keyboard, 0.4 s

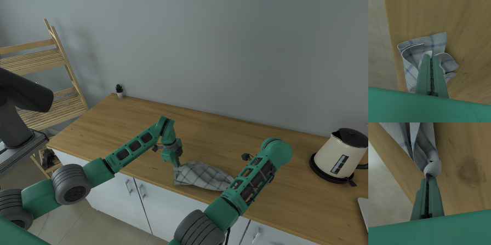R 270 733 451, -14 99 5, 52 3 85, 2. L -50 743 569, 18 98 -8, 41 0 91, 2. Base. Camera 1655, -2 63 77, 100 3 0

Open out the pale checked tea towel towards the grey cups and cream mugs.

R> a14 r44 w21 i2 q4 l5 x2 L> a29 r48 w31 i5 q2 j3 x2
